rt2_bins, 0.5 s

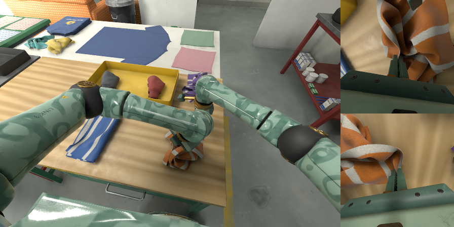R 517 -45 864, 1 0 -100, 99 11 1, 3. L 402 40 884, 24 28 -93, -60 -71 -37, 2. Base. Head 10 52. Camera 127 13 1406, 61 11 -79, 17 -99 0

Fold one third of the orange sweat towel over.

0 124 126 150 128 119 117 255 141 149 151 120 137 94 255 128 128 128 128 128
